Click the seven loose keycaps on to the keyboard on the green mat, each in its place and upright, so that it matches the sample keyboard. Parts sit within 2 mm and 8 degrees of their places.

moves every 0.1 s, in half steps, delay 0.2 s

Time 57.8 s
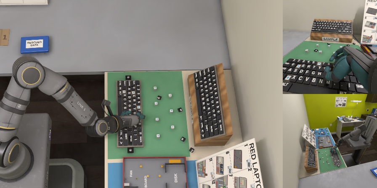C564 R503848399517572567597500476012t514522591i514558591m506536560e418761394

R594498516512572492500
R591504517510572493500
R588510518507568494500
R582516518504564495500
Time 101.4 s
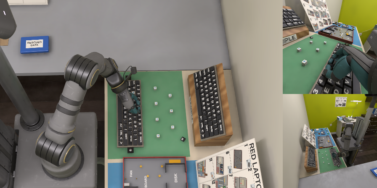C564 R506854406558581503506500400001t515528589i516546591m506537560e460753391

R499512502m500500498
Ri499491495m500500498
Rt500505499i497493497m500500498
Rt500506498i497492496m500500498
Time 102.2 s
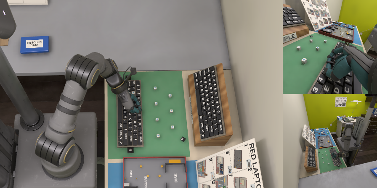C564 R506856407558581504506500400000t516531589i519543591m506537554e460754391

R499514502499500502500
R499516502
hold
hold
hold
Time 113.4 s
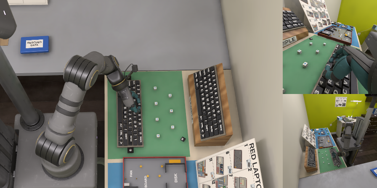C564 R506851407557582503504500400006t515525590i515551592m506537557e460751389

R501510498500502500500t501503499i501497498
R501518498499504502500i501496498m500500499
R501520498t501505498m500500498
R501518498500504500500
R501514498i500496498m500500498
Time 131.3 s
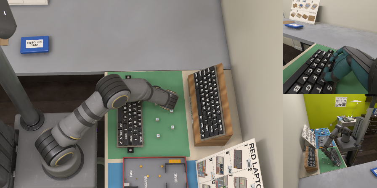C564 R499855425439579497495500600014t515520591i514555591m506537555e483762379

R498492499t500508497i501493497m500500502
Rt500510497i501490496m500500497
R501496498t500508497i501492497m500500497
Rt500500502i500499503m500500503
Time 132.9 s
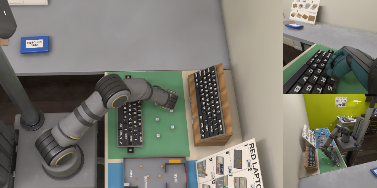C564 R499855425439579497495500600000t515533590i516542591m506536561e483762379

Rm500500497
hold
Rm500500497
hold
Rm500500498
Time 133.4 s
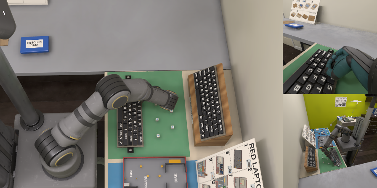C564 R499855424439579497495500600000t515533590i516542591m506537556e484762379

Rm500500498
R498508499m500501498
R498500499
R500492496499502502500t501509496i502492495
R503484479499512506500t500500506i499501506m500500502
R509474460499524511500t499479515i496525515m499499506
R516466430502542519500t498460513i496543512m499499505
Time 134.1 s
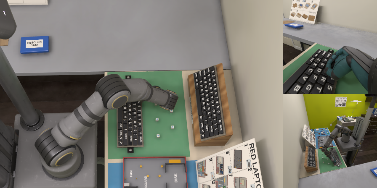C564 R499855424439579497495500600000t515533590i516542591m506538553e483762379

R523462407503556523500t499461507i497543505m500500507
R526464391504568526500t499474499i501534496m500500505
R528460381505572522500i501512497
R527458378507574519500i501502500
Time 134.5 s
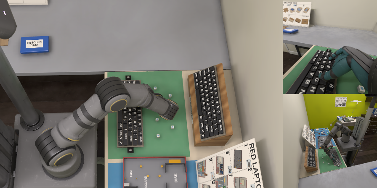C564 R501851417434574509513500599044t513501606i512579606m505536559e483757373

R527458378507576514500
R527458378505576509500
R524460379503574503500
R523464387500568500500
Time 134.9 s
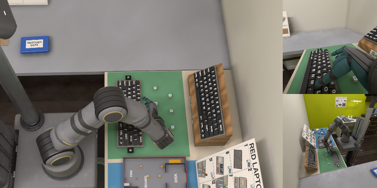C564 R505844399435566538551500586061t513490603i513590603m505536562e482750361

R520470399498562499500
R517478420496550498500
R513486438496538498500
R508492462496522498500
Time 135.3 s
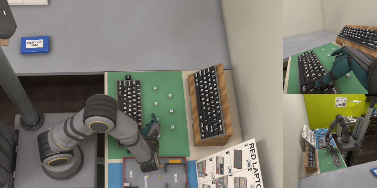C564 R510838382454565560580500561061t513490603i513590604m505536562e476743352

hold
R503498493498504499500
hold
hold
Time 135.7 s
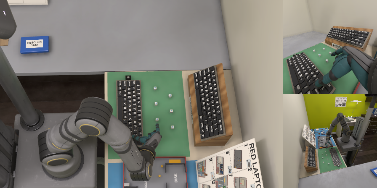C564 R512837375465567566588500547061t513490603i513590604m505536562e472740349

hold
hold
hold
hold
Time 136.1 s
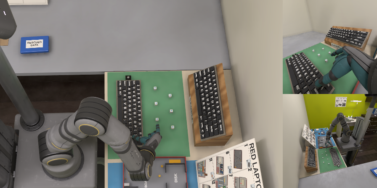C564 R512837374466567566589500546061t513490603i513590604m505536562e472740349

hold
hold
hold
hold
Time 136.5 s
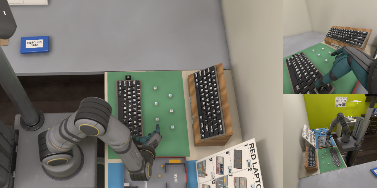C564 R512837374466567566589500546061t513490603i513590604m505536562e472740349

done
